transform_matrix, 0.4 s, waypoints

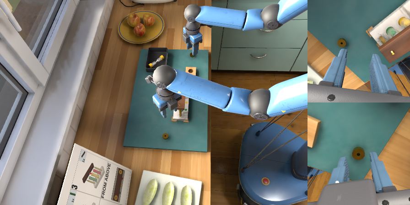R 614 -212 64, 0 0 -100, 69 -72 0, 39. L 630 207 161, 0 -1 -100, -67 -74 0, 40. Camera 457 696 1066, 23 -48 -85, -96 -26 -11
right matrix: 0.723 0.691 -0.001 0.614 0.691 -0.723 0.001 -0.212 0.000 -0.001 -1.000 0.064; gripper: 0.039
left matrix: 0.739 -0.674 0.001 0.630 -0.674 -0.739 -0.005 0.207 0.004 0.003 -1.000 0.161; gripper: 0.040

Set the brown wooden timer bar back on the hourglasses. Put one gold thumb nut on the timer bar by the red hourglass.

right matrix: 0.559 0.829 -0.002 0.614 0.829 -0.559 0.000 -0.212 -0.001 -0.002 -1.000 0.046
left matrix: 0.880 -0.475 0.004 0.638 -0.475 -0.880 -0.001 0.253 0.004 -0.001 -1.000 0.137
